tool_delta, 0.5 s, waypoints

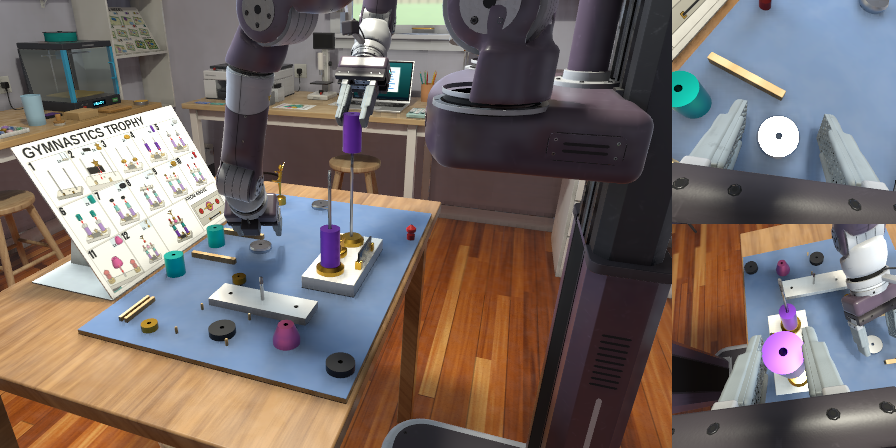R 30 180 899, -24 71 -67, -94 0 33, 34. L -159 412 920, 0 71 71, 100 0 0, 68. Base. Camera 471, 0 40 92, 100 0 0

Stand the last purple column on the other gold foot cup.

R493500506500500500490 L500500500 B500500500
